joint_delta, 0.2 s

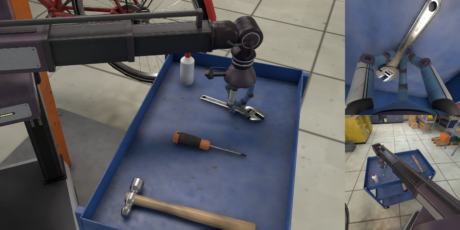R joints -78 177 177 -2 -90 -54, 248 775 818, 0 0 -100, -67 75 0, 10, tips 0 -26 146, 5 4 146, -5 5 146. Torso joints 583. Camera 1003 282 1591, -68 26 -68, 35 94 1

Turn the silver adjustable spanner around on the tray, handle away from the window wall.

R501500500502502499510t500527486i471482473m528482474 T502
